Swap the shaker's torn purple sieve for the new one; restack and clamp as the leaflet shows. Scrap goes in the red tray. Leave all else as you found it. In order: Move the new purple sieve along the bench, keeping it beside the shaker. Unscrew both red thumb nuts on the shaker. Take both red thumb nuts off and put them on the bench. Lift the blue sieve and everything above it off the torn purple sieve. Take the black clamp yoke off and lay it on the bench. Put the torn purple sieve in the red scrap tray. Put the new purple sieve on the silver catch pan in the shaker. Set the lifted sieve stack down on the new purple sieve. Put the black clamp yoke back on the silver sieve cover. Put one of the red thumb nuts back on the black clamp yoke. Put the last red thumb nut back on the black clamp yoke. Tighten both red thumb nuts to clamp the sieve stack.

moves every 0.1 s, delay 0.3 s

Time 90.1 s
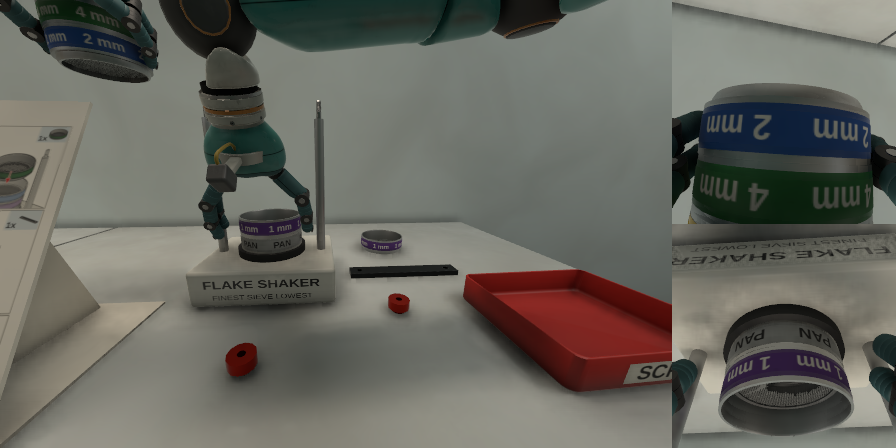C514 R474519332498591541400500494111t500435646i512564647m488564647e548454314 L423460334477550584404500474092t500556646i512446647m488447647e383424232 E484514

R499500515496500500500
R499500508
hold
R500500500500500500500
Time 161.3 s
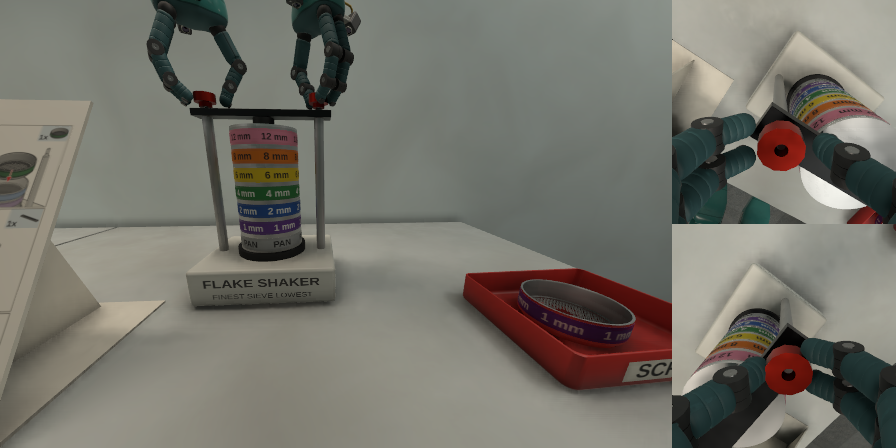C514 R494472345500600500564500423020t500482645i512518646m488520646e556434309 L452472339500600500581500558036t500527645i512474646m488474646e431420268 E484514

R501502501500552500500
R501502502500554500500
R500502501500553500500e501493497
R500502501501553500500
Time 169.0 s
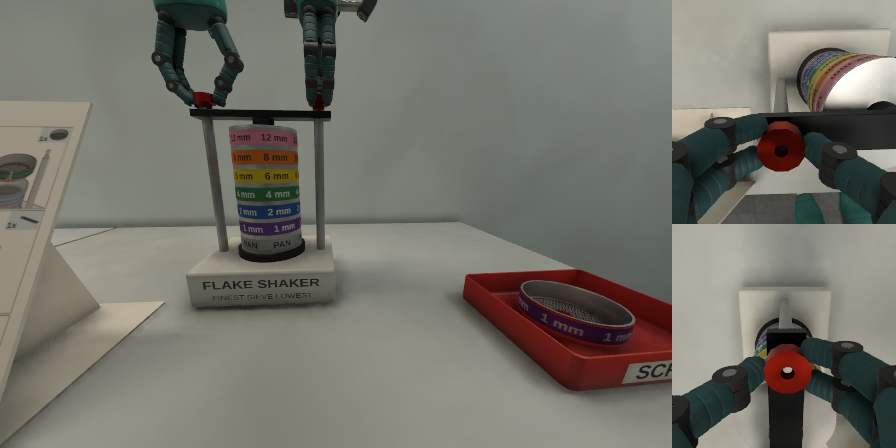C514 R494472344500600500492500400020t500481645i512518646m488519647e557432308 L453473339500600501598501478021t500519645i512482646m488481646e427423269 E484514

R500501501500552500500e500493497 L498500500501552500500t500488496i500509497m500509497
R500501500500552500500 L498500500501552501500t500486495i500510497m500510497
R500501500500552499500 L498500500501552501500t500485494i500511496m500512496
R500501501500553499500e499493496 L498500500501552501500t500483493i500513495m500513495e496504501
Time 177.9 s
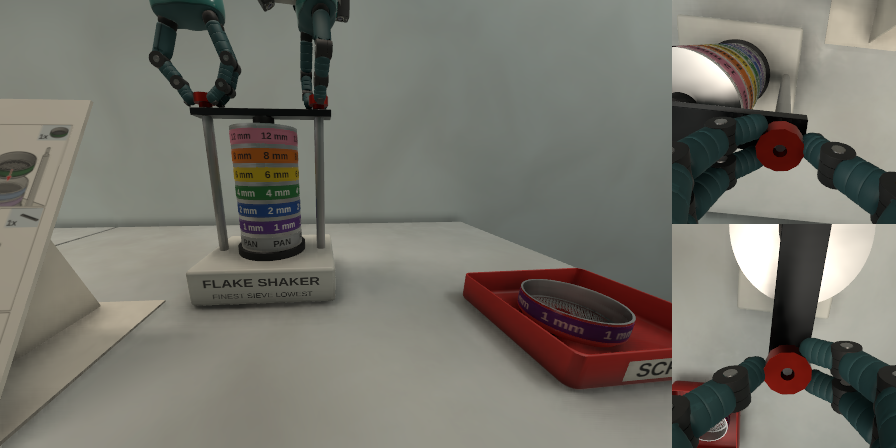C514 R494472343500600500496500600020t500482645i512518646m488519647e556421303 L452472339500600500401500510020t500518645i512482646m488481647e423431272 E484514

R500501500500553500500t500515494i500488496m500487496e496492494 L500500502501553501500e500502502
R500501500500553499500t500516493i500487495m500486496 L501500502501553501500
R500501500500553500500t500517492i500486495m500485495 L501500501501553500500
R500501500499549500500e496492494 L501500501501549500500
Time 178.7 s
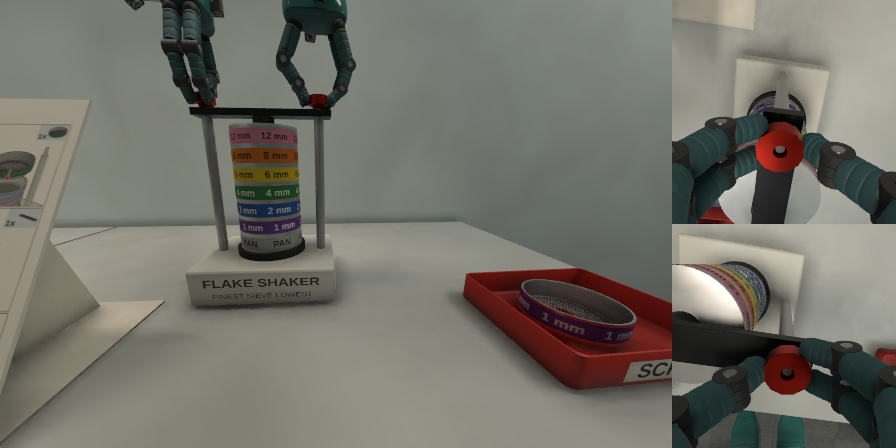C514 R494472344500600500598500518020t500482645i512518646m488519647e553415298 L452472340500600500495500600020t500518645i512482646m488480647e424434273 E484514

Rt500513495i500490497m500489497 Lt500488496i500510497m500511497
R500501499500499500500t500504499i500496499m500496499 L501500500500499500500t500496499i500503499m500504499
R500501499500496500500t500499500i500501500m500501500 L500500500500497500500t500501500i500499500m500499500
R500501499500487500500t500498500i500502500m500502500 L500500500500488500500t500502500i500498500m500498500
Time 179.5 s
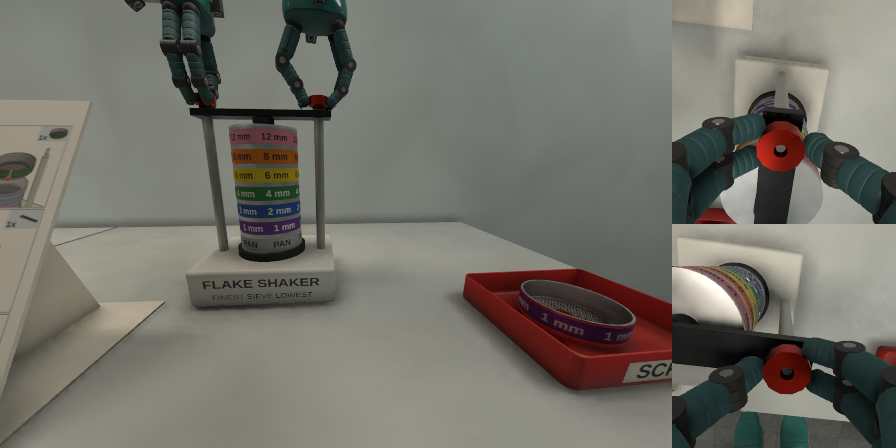C514 R494473344500600500594500534025t500479645i512521647m488522647e554416299 L452472340500600500479500598025t500521645i512480646m488478647e423434273 E484514

R501499500500447500500t500498500 L499499499499448499500i500499500
R501501500500447500500i500501500e503507505 L500500499499447500500t500501500i500498500e501495498
R501500500500448500500 L500500500499448500500t500502500
R501499500500448500500 L500499499499448499500
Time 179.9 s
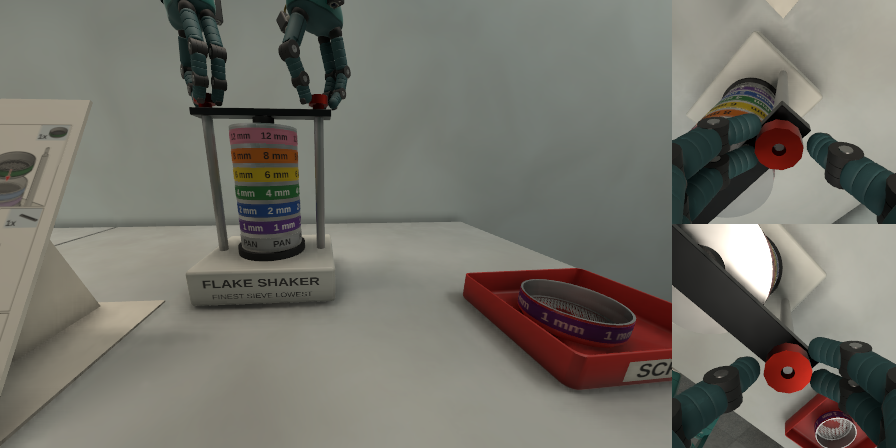C514 R494472343500600500547500589031t500476645i512524647m488524647e555419302 L452472340500600500419500558030t500523645i512477646m488476647e423432273 E484514

R501500501500447500500e502507504 L499500499499447499500e499495498
R501500501500447500500 L499500500499447499500
R500500500500447500500 L500500500499447499500
R500501500500447500500e501507504 L501500499499447499500e501495498
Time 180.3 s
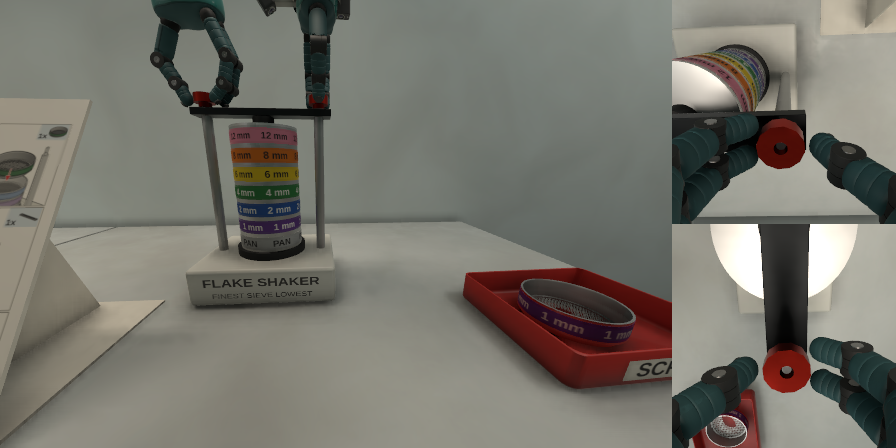C514 R494472343500600500481500598032t500475645i512524647m488525647e556421303 L452472339500600500400500494032t500525645i512476646m488476647e423431272 E484514

R501500501500447500500 L501500499499447499500
R501499501500447500500 L500499499499447499500
R500500501500448500500e499506503 L500500500499448499500e503494499
R500500501500448500500 L501500501499448499500
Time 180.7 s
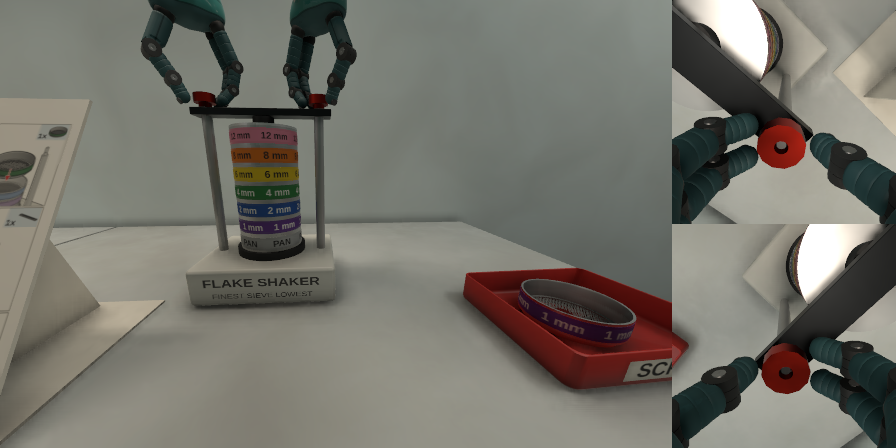C514 R495472344500600500412500547032t500475645i512524647m488525647e557425305 L452472339500600500441500419032t500525645i512476646m488476647e424428271 E484514

R500499501500447500500 L502500500499447499500
R500500501500447500500e499505502 L501500500499448499500e503494498
R499500501501447500500 L501500500499448499500
R499500500501448500500 L501500500499447499500
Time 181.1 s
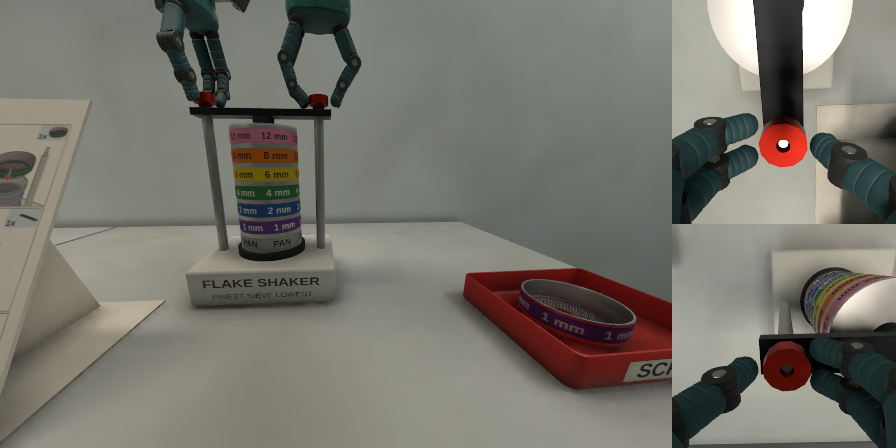C514 R495472344500600500402500481032t500475645i512524647m488525647e557427306 L452472339500600500506500400032t500525645i512476646m488476647e425426270 E484514

R499501500500448500500e499506503 L501501501499447499500e505495498
R499499501500447500500 L500500501499447499500
R500499500500447500500 L501499501499448499500
R500500500500447500500e499504502 L500500501499448499500e506495498
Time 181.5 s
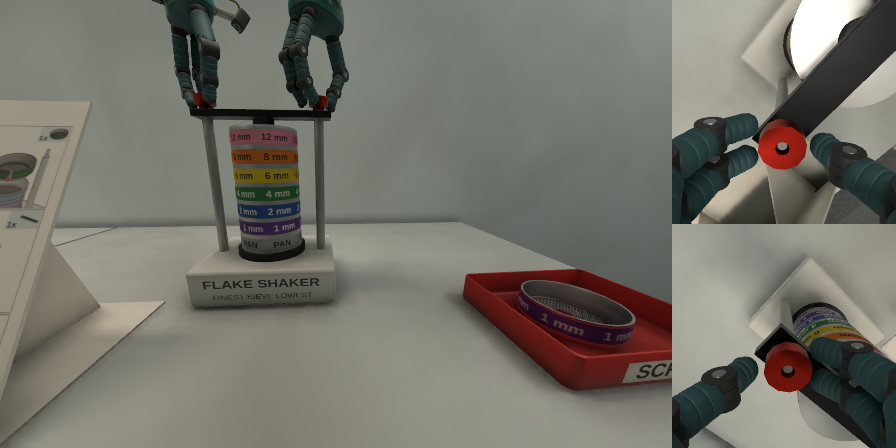C514 R494472344500600500452500412032t500475645i512524647m488525647e557431308 L452473339500600500581500441032t500525645i512476646m488476647e427424269 E484514

R499500500500448500500 L500500501499448499500
R499500500500448500500 L500500500499447499500
R499500500500451500500e498502501 L500499501499451500500
R500500500501469500500 L500500501499469500500
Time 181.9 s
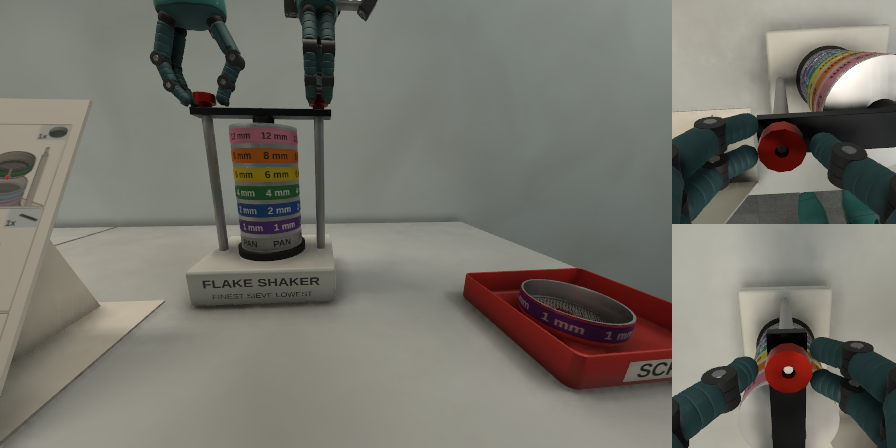C514 R494472345500600500528500404032t500475645i512524647m488525647e556432309 L452472339500600500599500515033t500525645i512476646m488476647e429422269 E484514

R500499500501488500500 L500500500500489500500
R500500500500498500500
hold
Rt500504500i500495500m500495500 Lt500496500i500504500m500505499
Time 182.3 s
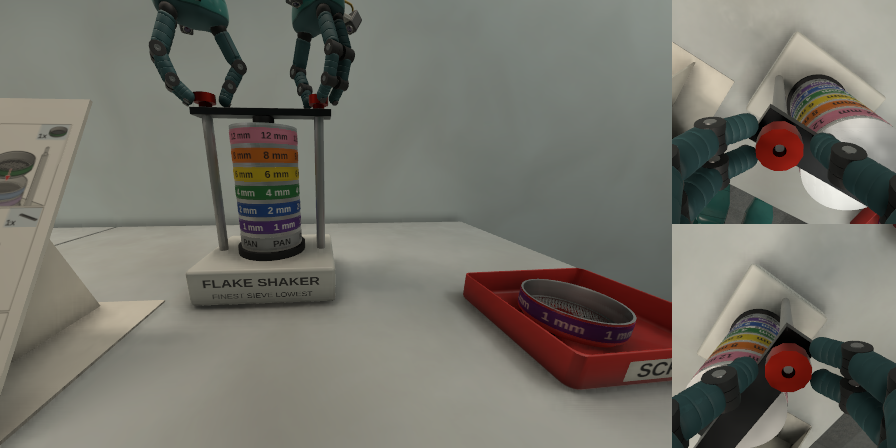C514 R494472344500600500569500427032t500475645i512524647m488525647e556433309 L452472340500600500581500558033t500525645i512476646m488476647e430421269 E484514

Rt500505500m500494500 Lm500506499
R501500500500501500500i500495500 L500500500500501500500t500496500i500504500m500505500
R500500500500502500500t500505500i500495500m500499500 L500500500500502500500t500496500i500505500m500499500
R500501500500502500500t500505500i500494500 L500500500500502500500t500496500m500499500
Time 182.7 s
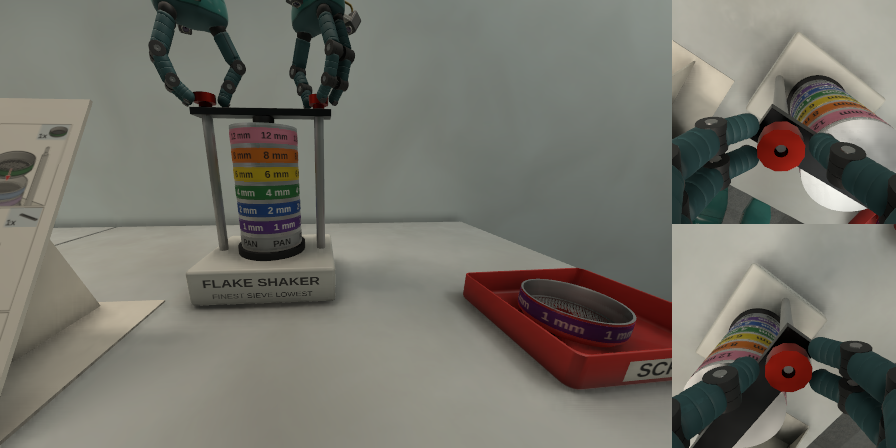C514 R494472344500600500568500427029t500477645i512522647m488523647e556433309 L452472340500600500581500558029t500524645i512477646m488478647e430421268 E484514

R500501501500502500500t500503499i500497499m500496499 L500500500500502500500t500501500i500505500
R500500501500503500500t500508497i500492497m500490497 L500500500500503500500t500497499i500503499m500504499
R500501500500512500500t500514494i500488495m500485495 L500500500500512500500t500489496i500508497m500510497
R500501500500523500500t500512495i500490496m500488496 L501500500500523500500t500483494i500511496m500513496e500500499
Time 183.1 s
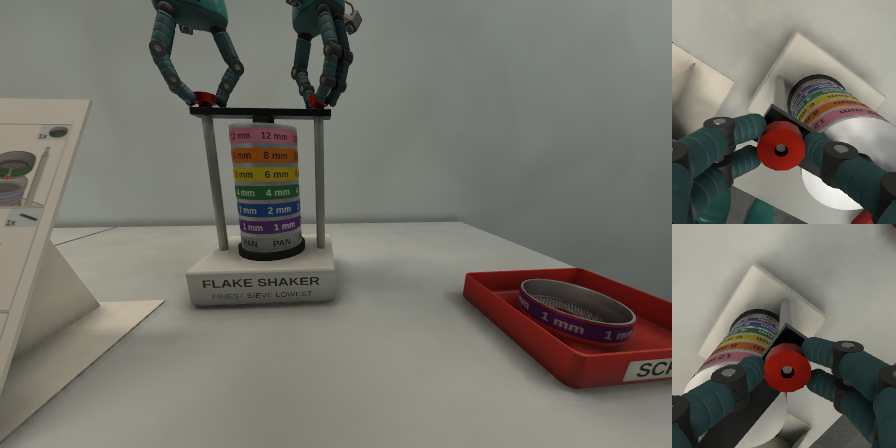C514 R494472344500600500566500425023t500480646i512519647m488521647e556433309 L452472340500600500583500556024t500521646i512481647m488478647e430421268 E484514

R500500501500537500500 L501500500501536501500t500485494i500511496
R500500501500547500500i500490496 L500500499501547501500t500485494i500511496
R500500500500551500500t500512495i500489496m500488496e500494498 L500500499501551501500i500512496m500512496
R500500500500552500500t500514494i500487495m500486495 L499500499501552501500t500487495i500510496m500511497
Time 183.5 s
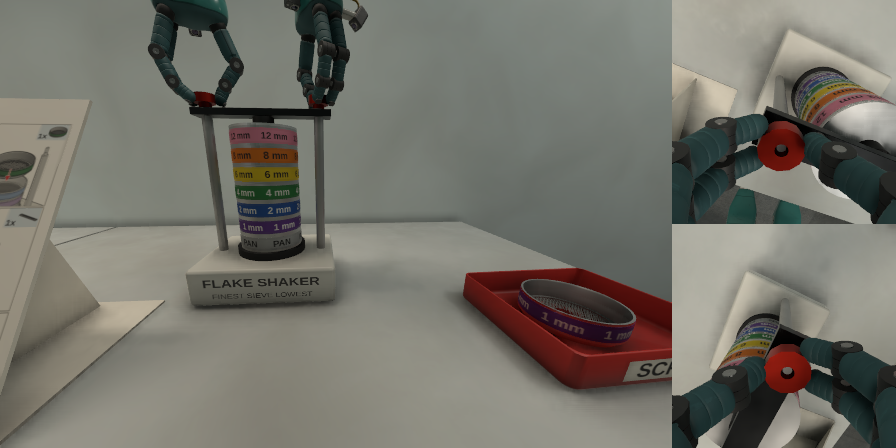C514 R494472344500600500538500408020t500482645i512518646m488520647e556433309 L452472339500600500597500526020t500519645i512482646m488481646e429421269 E484514

R500500500500553500500t500516493i500486495m500485495 L499500499501552500500i500511496
R500500500500552500500e501494497 L498500499501552500500e495504501
R500500500500553500500 L498500499501553501500t500485494i500512496m500512496
R500500500500553500500 L498500499501552501500m500512496
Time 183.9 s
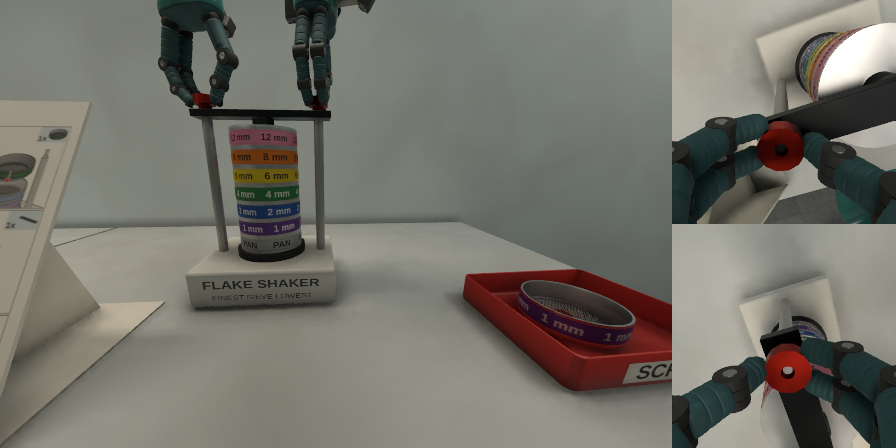C514 R494472344500600500473500404020t500482645i512518646m488519647e557432308 L453473339500600501592500460020t500519645i512482646m488481646e427423269 E484514

R499500500500553500500e501493497 L498500500501552501500t500483493i500514495m500514496e498504502
R499501500500553500500 L497500500501553501500
R499501500500553500500 L497500500501553501500
R499501501500553500500e500493496 L497500501501552501500m500514495
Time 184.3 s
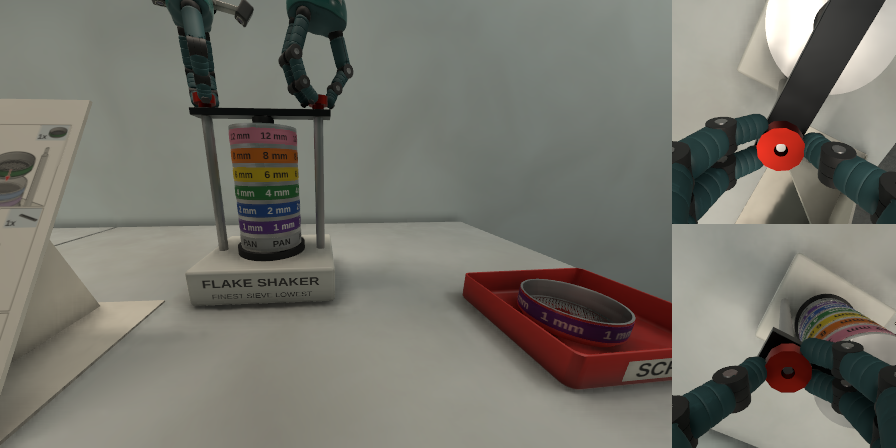C514 R495472344500600499409500459020t500482645i512518646m488519647e557428307 L452472339501600500529500404020t500519645i512482646m488481646e425426270 E484514

R499501501500552499500 L497500501501552501500
R500501500500552500500 L497500501501552501500e499503501
R500501501500552500500 L497500502501551501500
R500501501500553500500e498492496 L498500502502552501500
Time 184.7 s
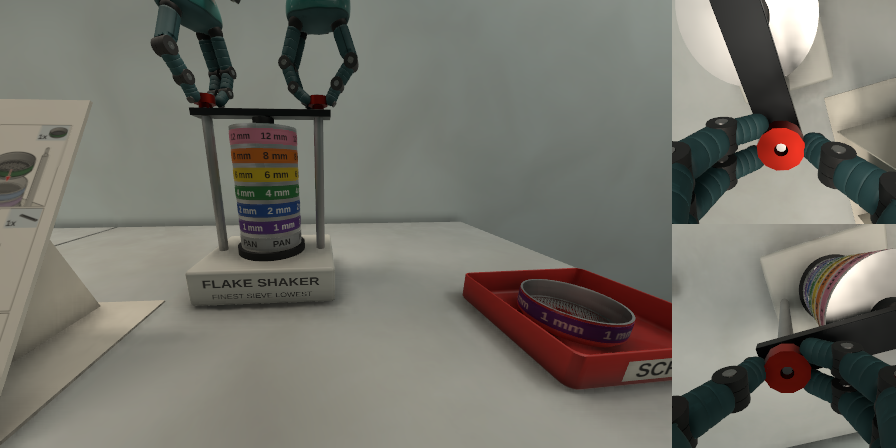C514 R495472344500600500404500527020t500481645i512518646m488519646e557426306 L452472339500600500461500408020t500519645i512482646m488481647e424427271 E484514

R499501501500553499500 L498500502502553501500
R499501500500553500500 L498500502501553501500e500503501
R500501501500553500500 L499500503501552501500
R500501500500552500500e497492495 L499500502501552501500
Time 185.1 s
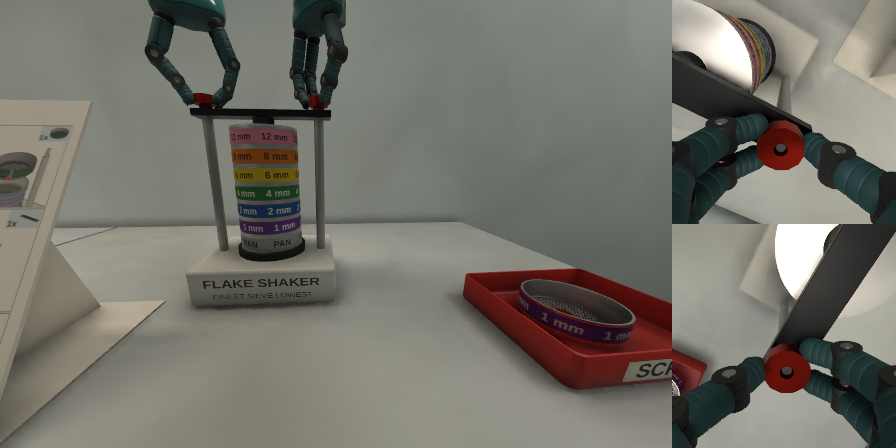C514 R494472343500600500449500586020t500481645i512518646m488519646e557423304 L452472339500600500408500462020t500519645i512482646m488481647e423429272 E484514

R500501500500552500500 L499500502501552500500
R500501500500552500500 L500500502501552500500e501502501
R500501500499553500500 L500500502501552501500
R500502500499553500500e496492494 L501500502502552501500
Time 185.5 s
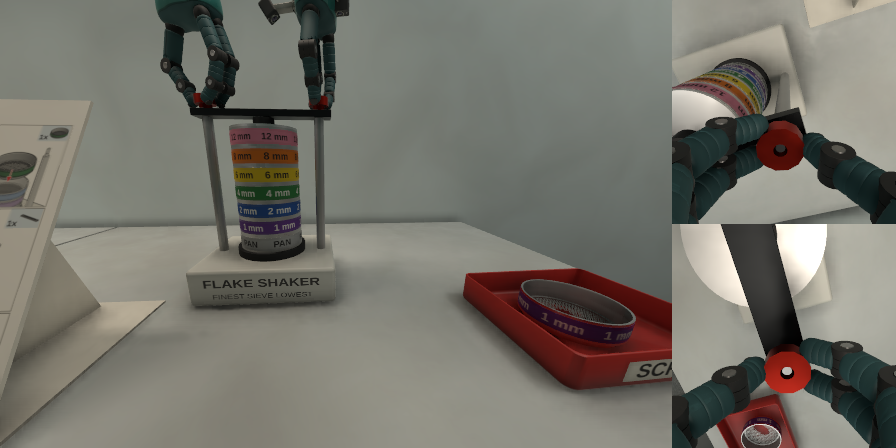C514 R494472343500600500534500594020t500481645i512518646m488519646e556419302 L452472339500600500411500546020t500518645i512482646m488481647e423432273 E484514

R500502500500553500500 L501500501502552501500
R500501500500549500500 L501500501501549501500
R500501500499530500500 L501500501500531500500
R500501499499511500500
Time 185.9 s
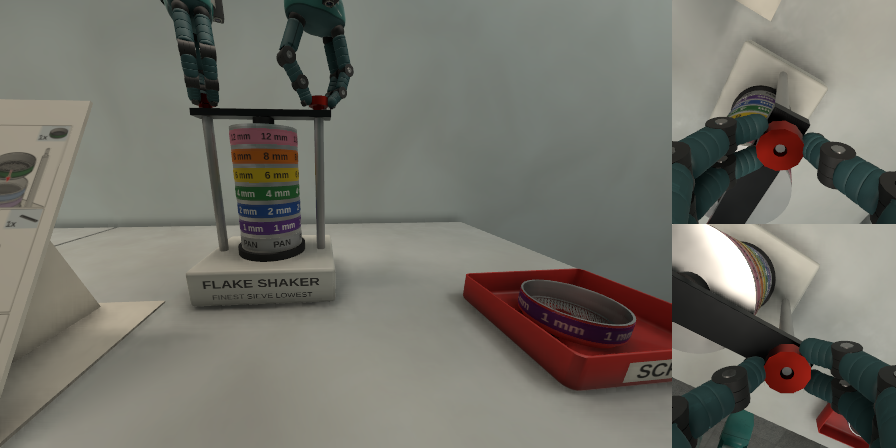C514 R494472344500600500591500542020t500481645i512518646m488519646e554416300 L452472340500600500469500595020t500519645i512482646m488481647e423433273 E484514

L500500500501502500500
Le498496497
hold
hold
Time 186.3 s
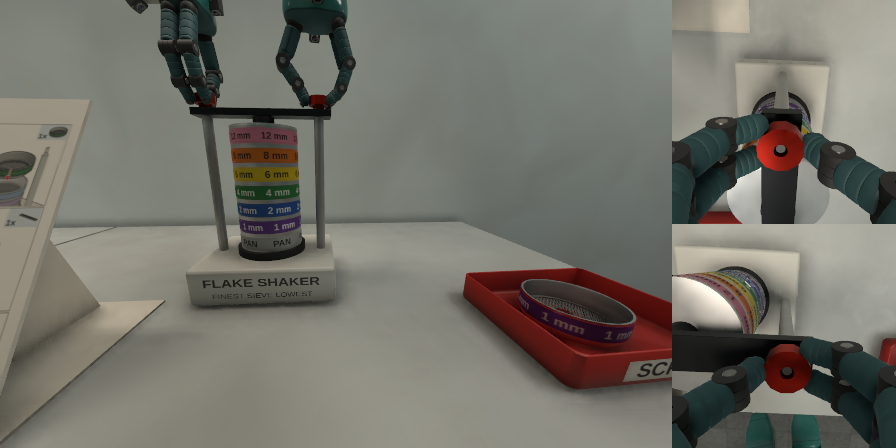C514 R494472344500600500599500516020t500481645i512518646m488519646e553416299 L452472340500600500497500600020t500519645i512482646m488481647e423434274 E484514

R500501499500499500500t500512496i500490497m500489497 L501500500500499500500t500488495i500510496m500511496
R500501499500496500500t500504499i500497499m500496499 L501500500500497500500t500496499i500504499m500504499
R500501499500487500500t500499500i500501500m500501500 L500500500500488500500t500501500i500499500m500499500
R500502499500476500500t500498500i500502500m500502500 L500500500500477500500t500502500i500498500m500498500
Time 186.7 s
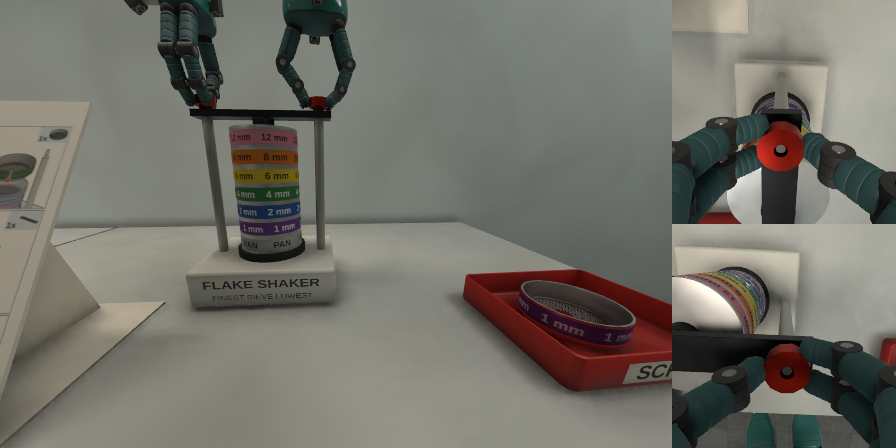C514 R494473344500600500599500516020t500481645i512518646m488519646e553416299 L452473340500600500497500600020t500519645i512482646m488481647e423434273 E484514

R500501499500463500500t500497500i500503500m500503500e503504502 L500500501499464499500t500503500i500497500m500497500
R500500499500452500500t500497500i500503500m500504500 L499500500499453499500t500503500i500496500m500496500e501495499
R500500499500448500500 L499500500499448499500
R501499500500448500500t500498500i500502500 L499499499499448500500i500498500
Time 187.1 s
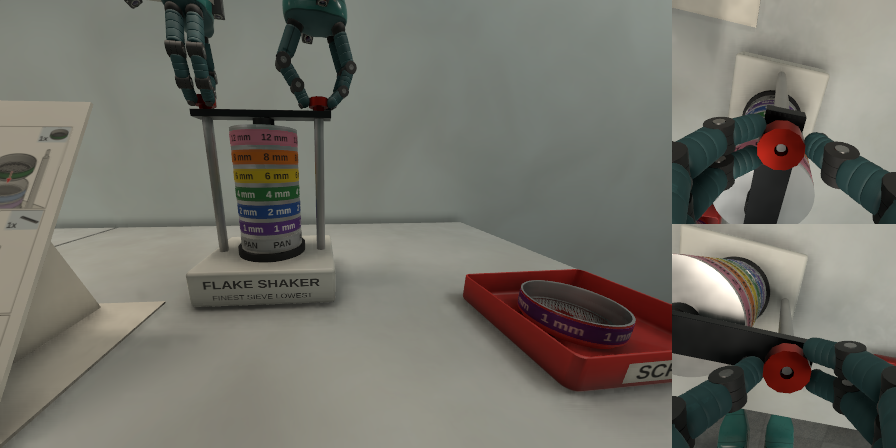C514 R494473344500600500588500548026t500478645i512521646m488521647e554417300 L452472340500600500464500593025t500522645i512480647m488478647e423433273 E484514

R501500500500448500500e503507505 L500501499498448499500t500501500i500498500
R501500500500447500500t500499500i500501500 L500500500499447499500t500501500
R501500500500447500500t500499500i500501500 L500499500499447499500t500501500e501494497
R501500501500448500500e502507504 L500501499499448499500t500501500
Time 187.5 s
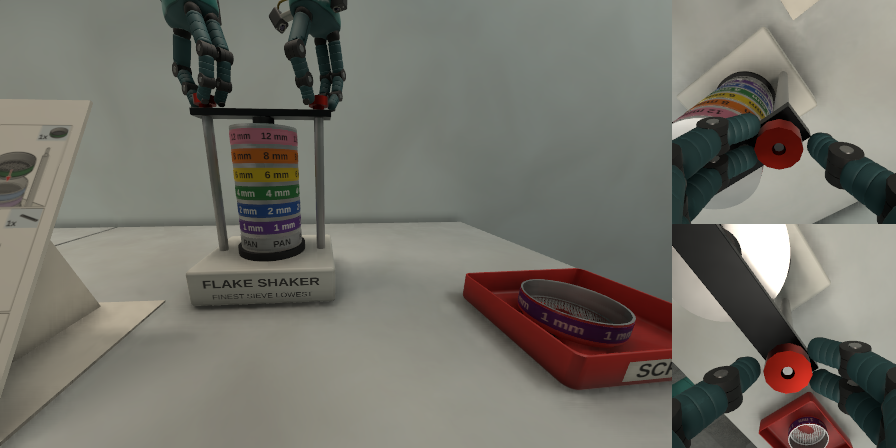C514 R494473343500600500529500596031t500476645i512523646m488524647e556420302 L452472339500600500409500542031t500524645i512477647m488475647e423432272 E484514

R501499500500448500500 L500500499499448500500t500501500
R500500500500447500500 L500499499499447499500
R501501501500447500500e501506504 L500500499499447499500e501495498
R501500501500448500500 L500500500499448499500
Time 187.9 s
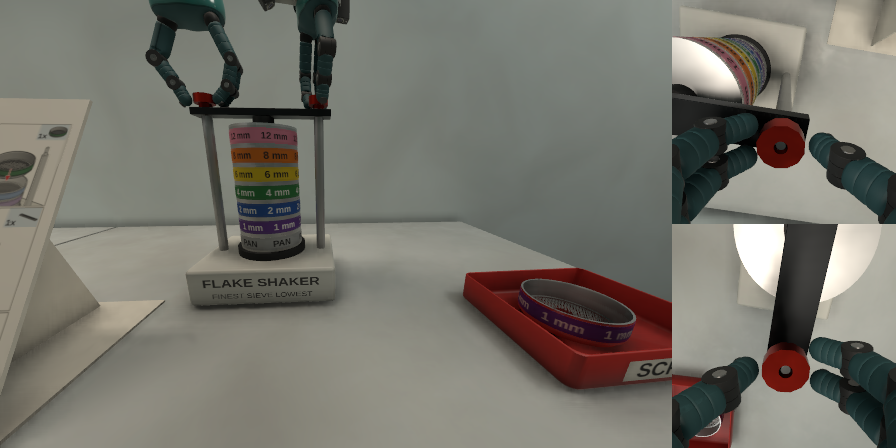C514 R494472344500600500462500593032t500475645i512524647m488524647e557422304 L452472339500600500403500475032t500525645i512476647m488475647e423430272 E484514

R500499501500447500500 L501500500499448499500
R500500501500447500500e500506503 L501500500499447499500e503494498
R500500501500447500500 L501500500499447499500
R500499501500448500500 L501499499499448499500
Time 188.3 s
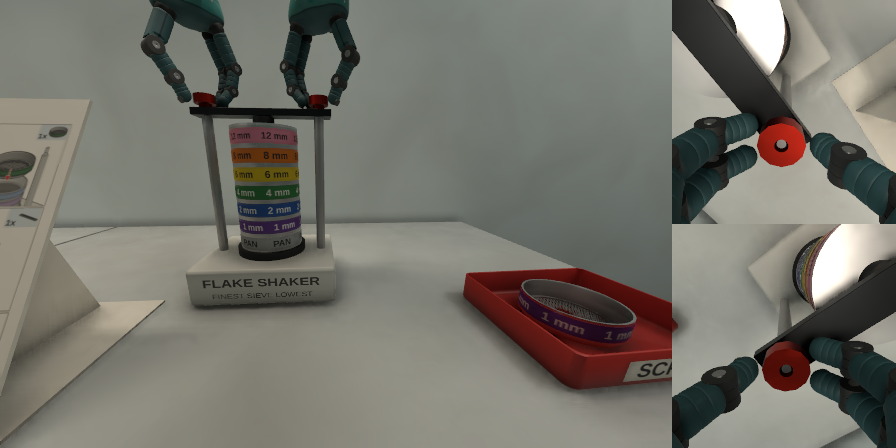C514 R495472344500600500405500530032t500475645i512524647m488524647e557426306 L452472339500600500457500410033t500525645i512476647m488475647e424428271 E484514

R500501501500447500500e499506503 L501500500499447499500e503495498
R499500501500447500500 L500500501499447499500
R500499500501447500500 L501500500499447499500
R499500500500448500500e499505502 L501500500499448499500e505494498
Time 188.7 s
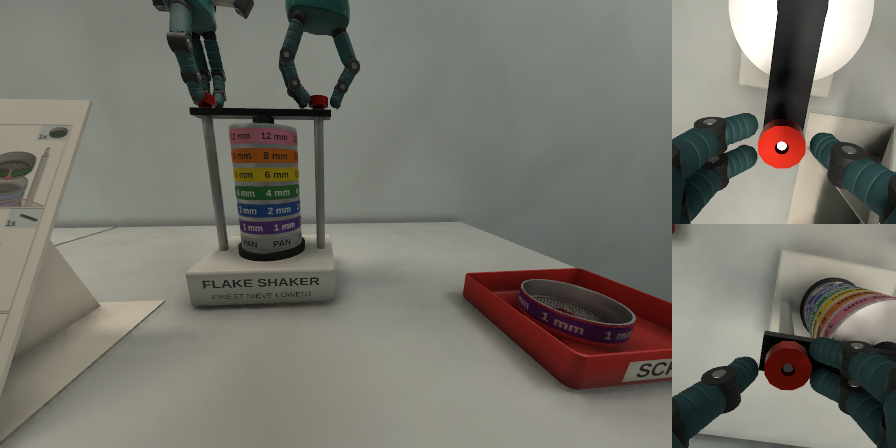C514 R495472344500600500411500454032t500475645i512524647m488524647e557429307 L452472339500600500534500406033t500525645i512476647m488475647e425425270 E484514

R499500501500448500500 L501500501499448499500
R499500500500447500500 L500500501499448499500
R500500500500448500500e500503502 L500500501499448499500e505495498
R499500500500448500500 L500500501499447499500
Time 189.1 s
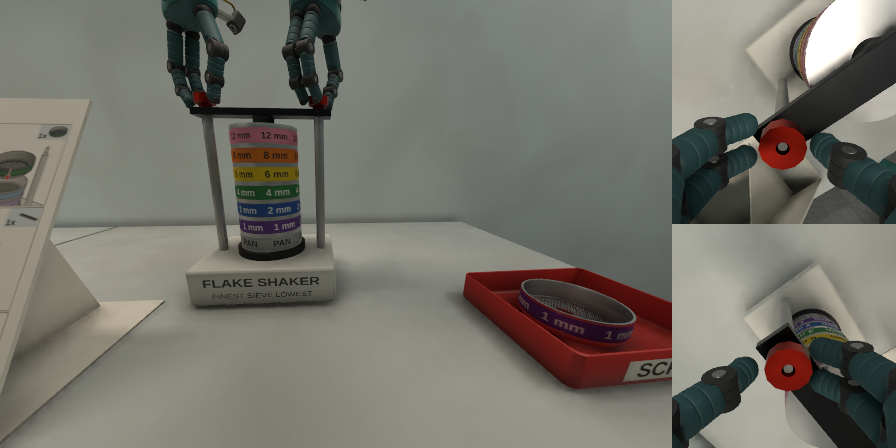C514 R494472345500600500470500405032t500475645i512524647m488524647e557431308 L452472339500600500591500458033t500525645i512476647m488475647e427423269 E484514

R499499500500447500500 L500499501499448499500
R500501500500450500500e500504502 L500500501499451499500e506496499
R500500500500469500500 L500500501500469500500
R500499500 L500500500500489500500
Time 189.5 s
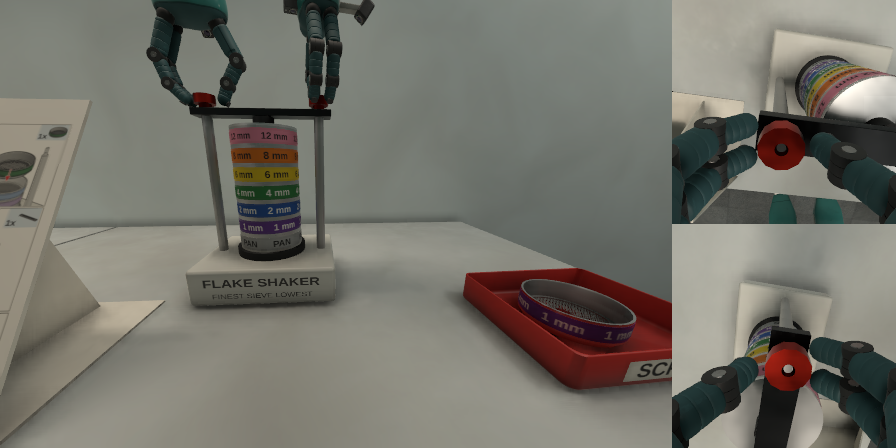C514 R494472344500600500546499411032t500475645i512524647m488524647e556434309 L452472339500600500594500534033t500525645i512476647m488475647e429422269 E484514

hold
R499500500500500500500 L500500500500500500500
hold
R500500500
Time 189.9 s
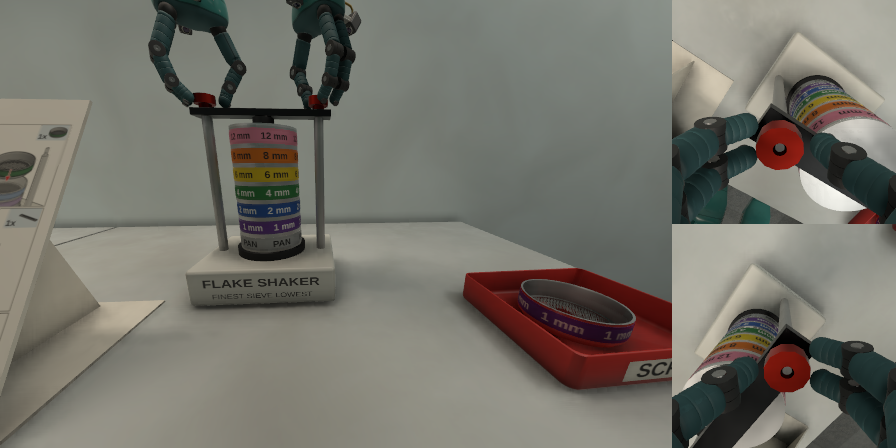C514 R494472345500600500568499427032t500475645i512524647m488524647e556434309 L452472340500600500581500558033t500525645i512476647m488475647e430421268 E484514

Rt500504500i500496500m500495500 L500500500t500496500i500504500m500505500
Ri500495500 L500500500500501500500t500495500i500505500m500506500
R500500500500501500500t500504500i500495500m500495500 Li500505500m500506500
R500500500500502500500t500504500i500495500m500499500 L500500500500502500500t500495500i500505500m500501500
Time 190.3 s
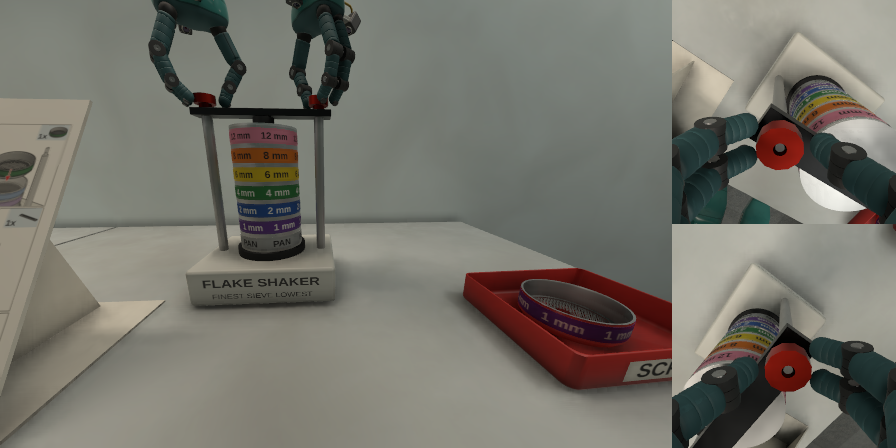C514 R494472344500600500569499427031t500476645i512524647m488524647e556434309 L452472340500600501581500558031t500525645i512476647m488476647e430420268 E484514

R500500500500502500500t500504500i500495500 Lt500495500i500505500
R500500500500502500500t500501500i500499500m500498499 L500500500500501500500t500497499i500503499m500505498
R500500500500503500500t500506498i500495498m500492498 L500501500500503500500t500491496i500508497m500511496
R500501500500512500500t500512495i500490496m500488496 L500501500500512500500t500488495i500510496m500513496
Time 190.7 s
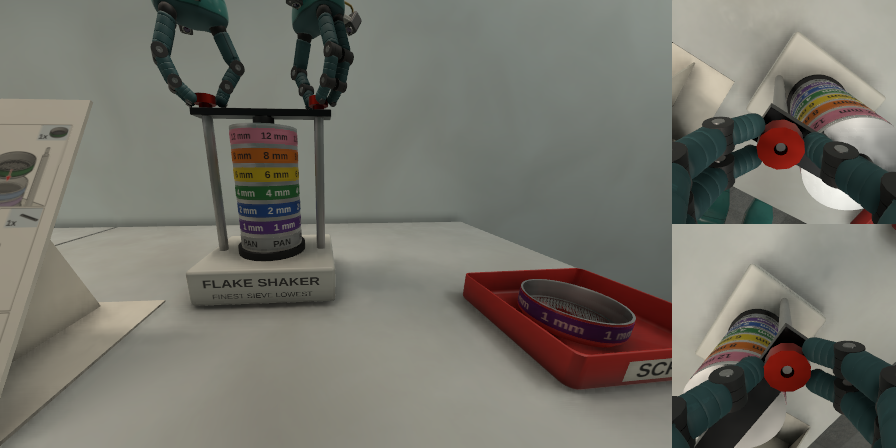C514 R494472344500600500567499426023t500480646i512519647m488521647e556434309 L452472340500600501583500556023t500520646i512480647m488478647e430421268 E484514

R500501501500523500500 L500500500500524500500
R500500501500537500500t500513495i500490496m500489496 L500500500501537501500
R500500500500548500500e502494497 L500500499501547501500i500509497e496502500
R500500500501552500500t500514495i500488496m500487496 L500500499501552501500
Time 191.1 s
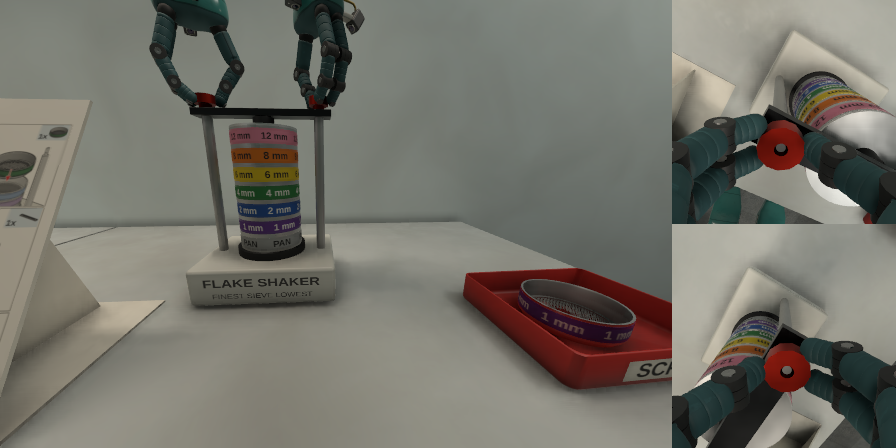C514 R494472344500600499552499415020t500481645i512518646m488519646e556434309 L452472340500600500592500540021t500519645i512481646m488481646e429421269 E484514

R500500500500554500500t500516494i500487496m500486496 L499500499501553501500
R500500501500554500500t500517493i500486495m500485495e501494497 L499500499501553501500t500487495i500510497e495504501
R500500501500553500500 L499500500501553501500t500488495i500509497
R500500500500554500500 L499500500501554501500
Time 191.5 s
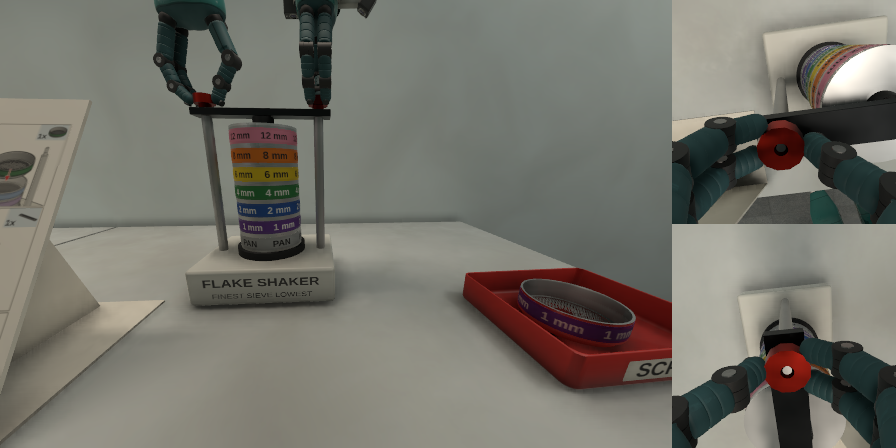C514 R494472344500600500481500402020t500481645i512518646m488519646e557432308 L452472339500600501595500468021t500519645i512482646m488481646e427423269 E484514

R500501500500554500500e501493497 L498500500501554501500t500486494i500511496m500512496e496504501
R500501500500553500500 L498500500501553501500t500488496i500509497m500510497
R500501500500554500500 L498500500501553501500t500486495i500510497m500511497
R499501501500554500500e499493497 L497500500501553501500t500488496i500509497m500510497e498503503
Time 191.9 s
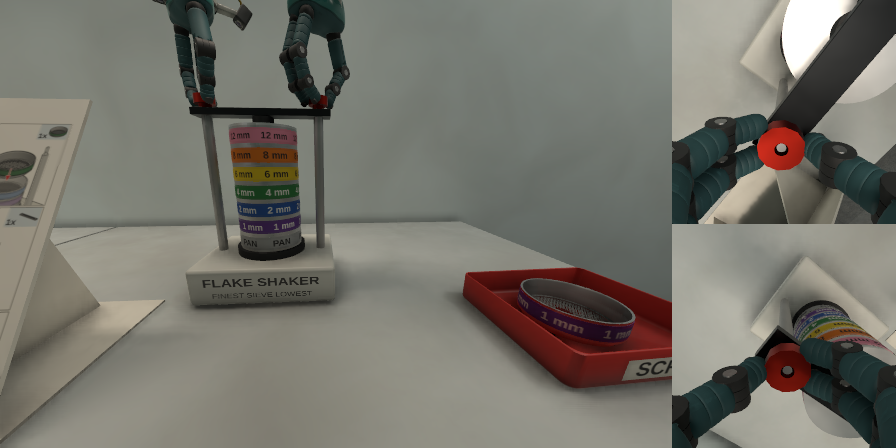C514 R495472344500600500423500437020t500482645i512518646m488519646e557430308 L452472339500600500552500415021t500519645i512482646m488481646e425425270 E484514

R499501500500554500500 L497500501501554501500t500486495i500511496m500512496
R499501500500554499500 L498500501501554501500t500484494i500512496m500513496
R499501501500554500500e498492496 L498500501501553501500t500483493i500514495m500515495
R499501501500554500500 L498500502501553501500
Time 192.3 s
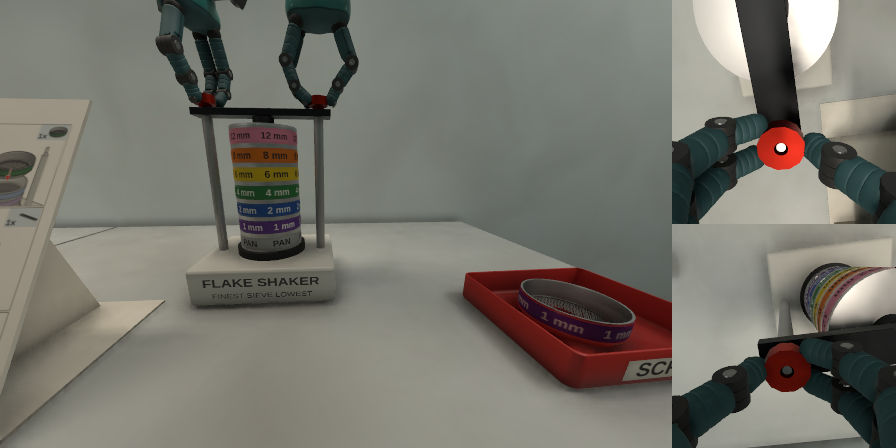C514 R494472344500600500402500521020t500481645i512518646m488519646e557426306 L452472339500600500466500406021t500519645i512482647m488481647e424427271 E484514

R500501500500553500500 L498500502501553501500e501503502
R500501501499553500500 L498500502501554500500
R500501500500554500500e498491495 L499500502501553500500
R499501500500554500500 L499500502501553501500
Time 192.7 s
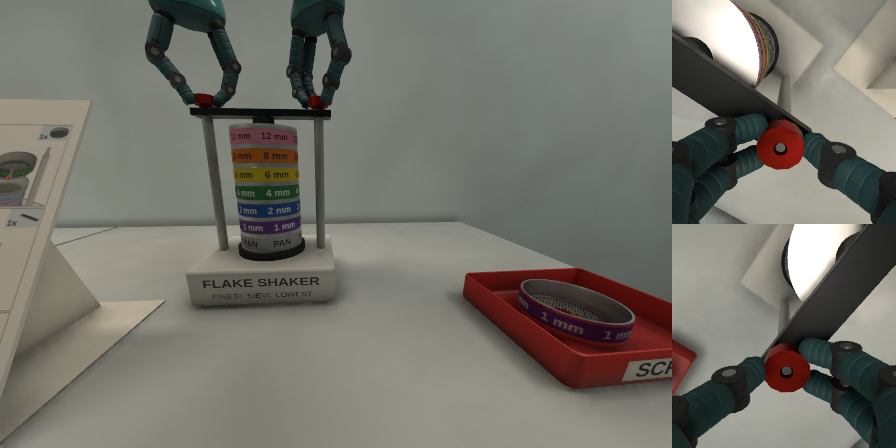C514 R494472343500600500446500584020t500481645i512517646m488519646e557423304 L452472339500600500409500458020t500519645i512482646m488481647e423430272 E484514

R499501500500553500500 L499500502502553501500
R500501500499553500500e497493495 L500500502502553501500e499502502
R500501500499554500500 L500500502501554501500
R500501500500553500500 L501500501501553501500
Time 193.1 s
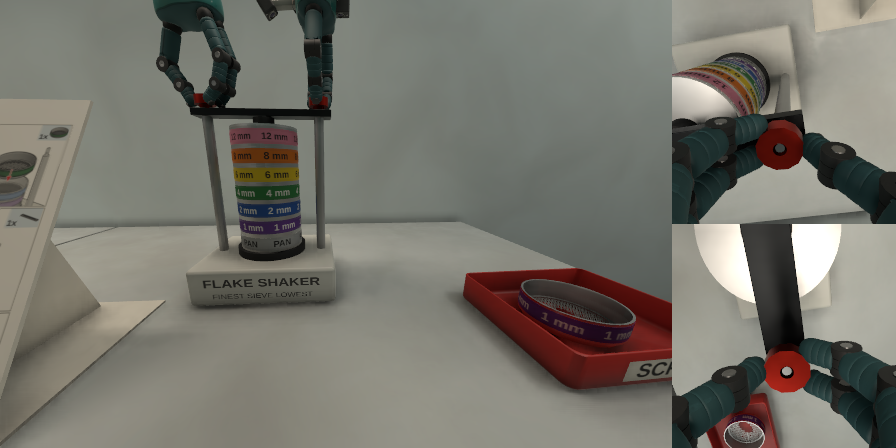C514 R494472343500600500522500597020t500481645i512518646m488519646e556420302 L452472339500600500406500535020t500518645i512482646m488481647e423432273 E484514

R499502500500554500500e495491494 L501500501501554500500e500502501
R499502500500553500500 L501500501501553500500
R500502500500550500500 L501500500502550501500t500489496i500510497m500511496
R500502500499532500500 L501500500501532501500t500488496m500512496
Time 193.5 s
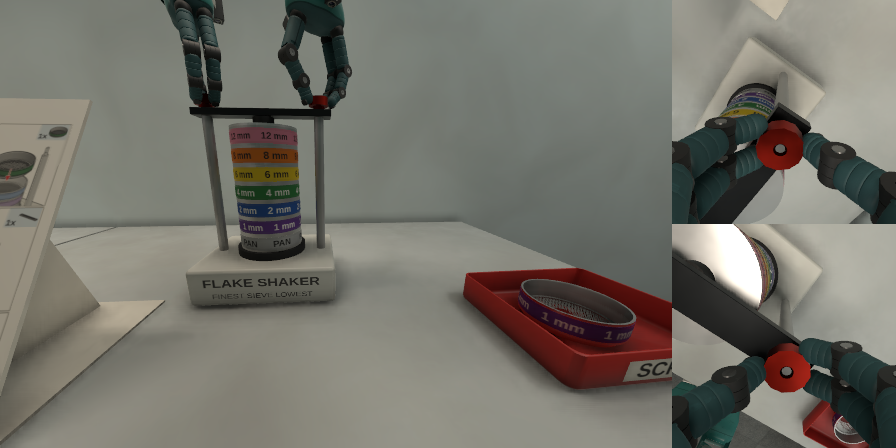C514 R494472344500600500585500552020t500481645i512517646m488519646e554417300 L452472340500600500460500591020t500518645i512482646m488481647e423433273 E484514

L500500500500513500500t500486495i500511496m500513496
R500501499500502500500 Lt500483493i500512495m500514495
L500500500i500513495m500515495
hold
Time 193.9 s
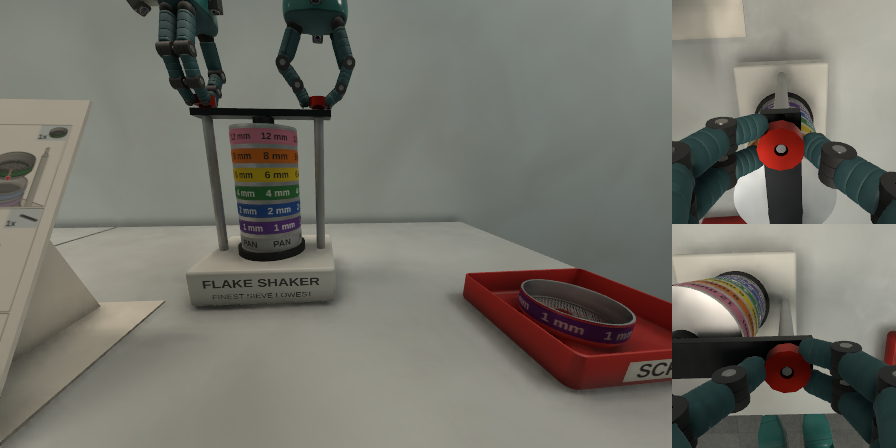C514 R494472344500600500600500507020t500481645i512517646m488519646e553416299 L452472340500600500506500600021t500519645i512482646m488481647e423434274 E484514

Rt500513495i500491497m500489497 Lt500487495i500509497m500511496
Rt500505498i500497499m500496499 Lt500495499i500503499m500504499
Rt500499500i500501500m500501500 L500499500t500501500i500499500m500499500
R499500499t500498500i500502500m500502500 Lt500502500i500498500m500498500
R499498499t500497500i500503500m500503500 L500497500t500503500i500497500m500497500
R500490499t500496500i500504500m500504500 L500490500t500504500i500496500m500496500
R501481498t500488500i500513500m500511500 L500481498t500512500i500488500m500488499
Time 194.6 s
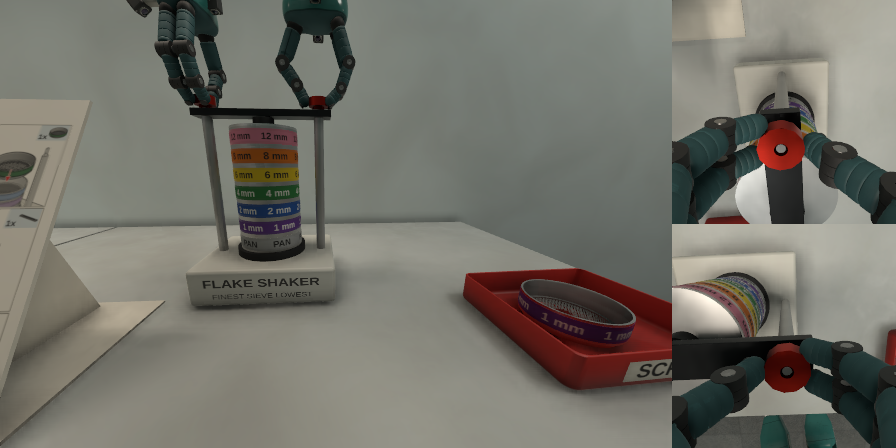C514 R494472344500600500600500507023t500480645i512519646m488520647e553415299 L452472340500600500507500600024t500521646i512481646m488479647e423434274 E484514

R504472493t500481501i500521500m500519500e500488491 L497473492t500519500i500481500m500482499e504484494
R508469486t500477500i500524500m500523499e507484487 L494470485t500523500i500476500m500478500
R515477475t500483500m500517500 L489476473
R520488465i500509500e536489491 L485487463
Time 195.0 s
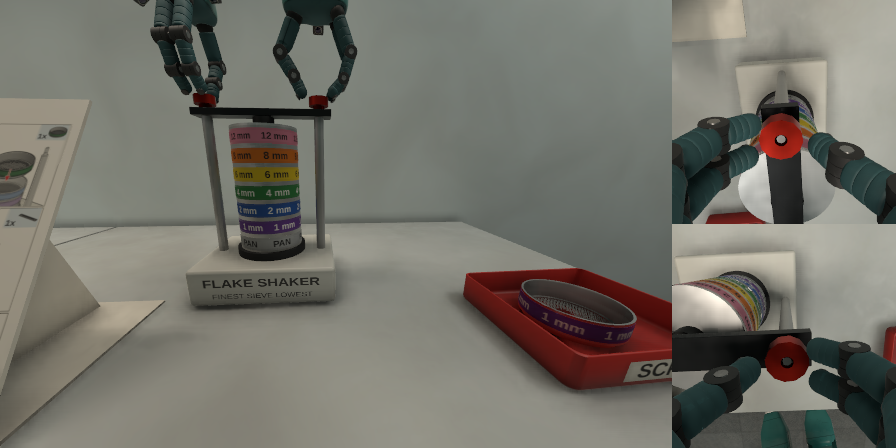C514 R494467343500600500600500507039t500472645i512527646m488528647e553413297 L452466339500600500507500600040t500529646i512473647m488472647e425430272 E484514

R521494464e538494492 L484493461
R519496468e531494490 L486495465
R515498476 L489497474
R510497485 L493497483
